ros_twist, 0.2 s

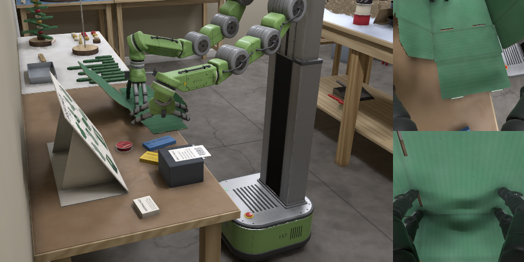R 629 -52 857, 8 1 -100, 0 100 1, 118, tips 19 -68 146, 18 67 146, -18 67 147, -18 -67 147. L 615 227 887, -12 -65 -75, -98 18 0, 126, tips 18 101 127, 18 -102 129, -18 -102 129, -18 102 129. Base. Camera 1092 1734 1574, -35 -84 -42, -92 38 1

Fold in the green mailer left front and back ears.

right_twist: {linear: {x: 0.000, y: 0.000, z: 0.000}, angular: {x: 0.00, y: 0.00, z: 0.00}}
right_gripper: {position: 0.103}
right_thumb: {thumb_x: 0.000, thumb_y: 0.005, thumb_z: 0.000}
right_index: {index_x: 0.000, index_y: 0.000, index_z: 0.000}
right_middle: {middle_x: 0.000, middle_y: 0.000, middle_z: 0.000}
right_ring: {ring_x: 0.000, ring_y: 0.000, ring_z: 0.000}
left_twist: {linear: {x: -0.003, y: -0.002, z: -0.002}, angular: {x: 0.00, y: 0.00, z: 0.00}}
left_gripper: {position: 0.126}
left_thumb: {thumb_x: 0.000, thumb_y: 0.000, thumb_z: 0.000}
left_index: {index_x: 0.000, index_y: 0.000, index_z: 0.000}
left_middle: {middle_x: 0.000, middle_y: 0.000, middle_z: 0.000}
left_ring: {ring_x: 0.000, ring_y: 0.000, ring_z: 0.000}
cmd_vel: {linear: {x: 0.000, y: 0.000}, angular: {z: 0.00}}
